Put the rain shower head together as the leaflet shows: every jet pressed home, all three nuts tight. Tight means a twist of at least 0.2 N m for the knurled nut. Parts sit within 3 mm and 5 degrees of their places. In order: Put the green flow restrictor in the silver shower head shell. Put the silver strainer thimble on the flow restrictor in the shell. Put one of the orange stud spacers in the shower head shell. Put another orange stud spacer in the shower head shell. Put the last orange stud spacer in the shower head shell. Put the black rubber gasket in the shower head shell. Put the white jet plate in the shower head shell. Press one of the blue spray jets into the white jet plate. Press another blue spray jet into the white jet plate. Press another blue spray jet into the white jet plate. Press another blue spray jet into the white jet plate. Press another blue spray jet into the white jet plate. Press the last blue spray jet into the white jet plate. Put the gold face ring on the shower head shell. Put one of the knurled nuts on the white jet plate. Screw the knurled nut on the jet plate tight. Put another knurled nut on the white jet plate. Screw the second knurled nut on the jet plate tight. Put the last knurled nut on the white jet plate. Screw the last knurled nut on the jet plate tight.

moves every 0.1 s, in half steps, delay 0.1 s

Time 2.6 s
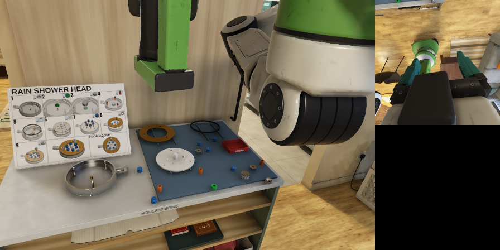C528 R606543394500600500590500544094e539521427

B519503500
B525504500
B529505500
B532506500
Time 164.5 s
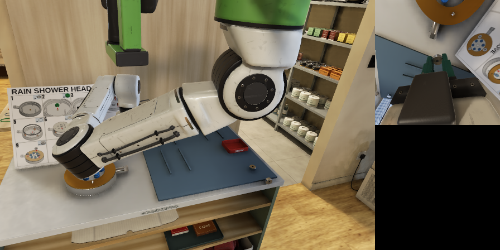C528 R451627443501600500412500547024e449578360

R412504463498458501500e500498466
R426508469500472500500e499496472
R444512475501486502500
R467512486
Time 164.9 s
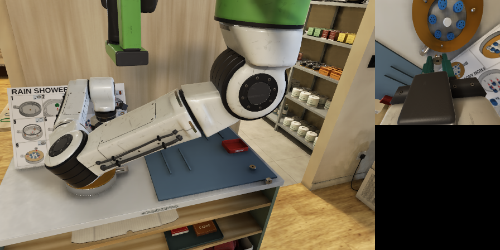C528 R436629436500600500403500526024e449577354

R486508493
hold
hold
hold
R500510500
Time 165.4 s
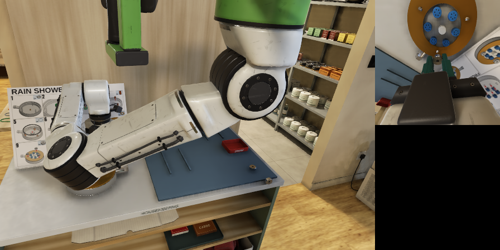C528 R434630435500600500403500526024e449578353

R499522498500502500500
R499528498
R500524500
R500518500
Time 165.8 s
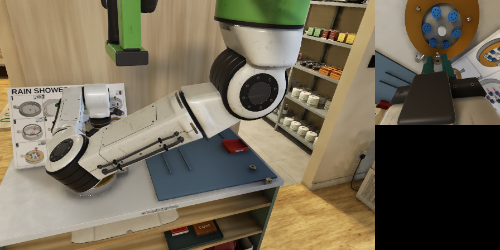C528 R433635435500600500404500527024e451580354

R500514500
R500512500
R500510500
R500510500
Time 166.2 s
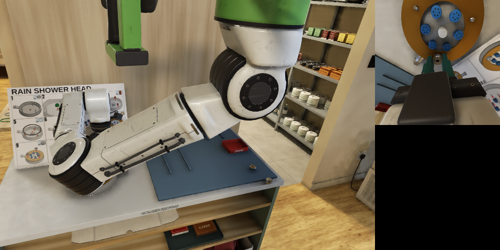C528 R433638435500600500404500527024e451581354

R500510500
hold
hold
R499504498500544500500e489484499
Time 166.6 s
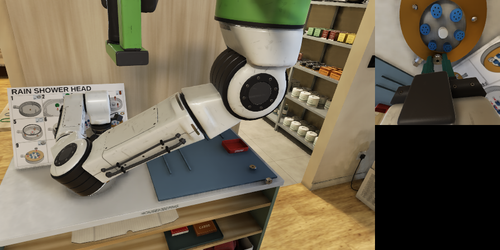C528 R434639435500600500404500527024e452582354

R499504498500588500500
R499502498498608501500e480468499
R500502500498610501500
R500502500500610500500e483468502
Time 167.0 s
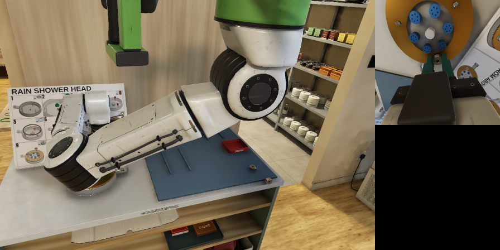C528 R434639435500600500436500577023e448576353

R500502500501610502500
R500502500500610503500
R500502500498610501500e487472503
R500502500500610500500
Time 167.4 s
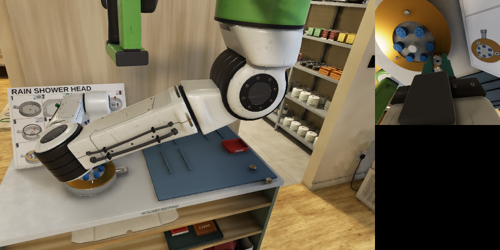C528 R434639435500600500500500600023e446572353

R500502500500610500500e487472503
R500502500500608500500
R500502500500608500500
R500502500500610503500e491476505
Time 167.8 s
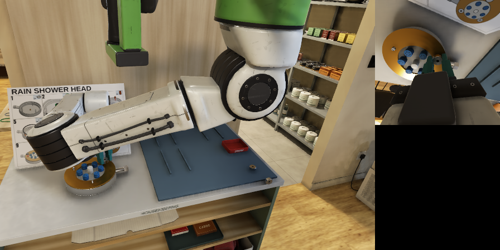C528 R434639435500600500578500562023e443565354

R500502500501610502500
R500502500500610500500
R500502500498608501500e492478507
R500502500498608501500
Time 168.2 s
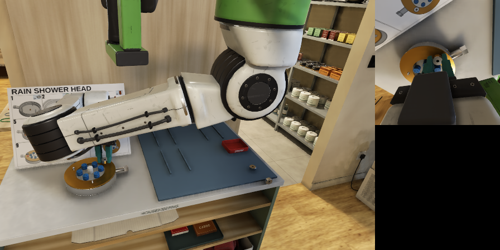C528 R434639435500600500599500486023e441560355

R500502500500608500500
R500502500501610502500e494482502
R500502500501610502500
R500502500500608503500
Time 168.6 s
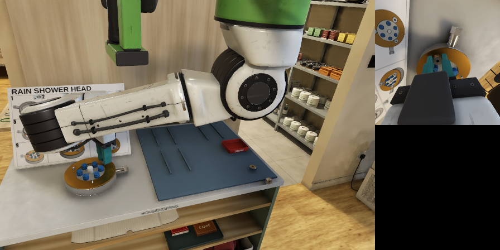C528 R434639435500600500559500419023e440557356

R500502500501608502500e495484504
R500502500500610500500
R499502498500610500500
R499502498501608502500e497488503
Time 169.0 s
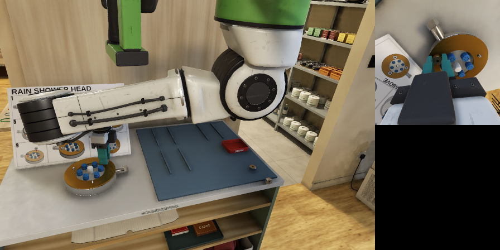C528 R434639435500600500484500401023e439554357

R499502498501608502500
R499502498500610500500
R499502498500602500500e497488505
R499502498501564502500
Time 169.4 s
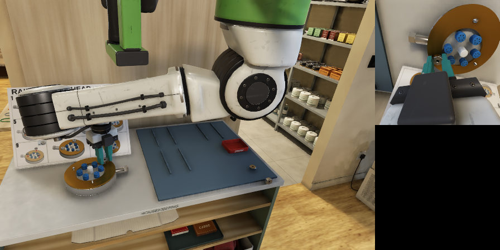C528 R434639435500600500418500443023e439551358

hold
R499500498500504500500
hold
hold
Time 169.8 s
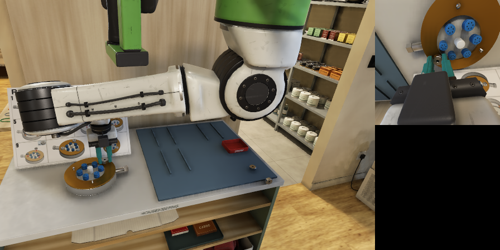C528 R434639435500600500409500460023e439551358

R499502498500498500514
R499502498498498501508
hold
R499502498500500500500
hold
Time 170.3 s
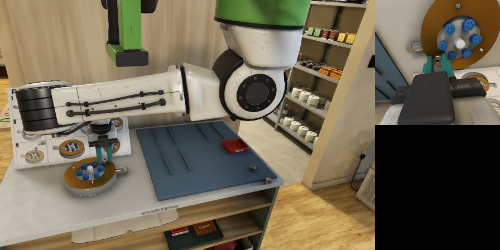C528 R433640435500600500409500460030e439551358

hold
R501496502500496500500
R501492502500484500500
R501486502500466500500
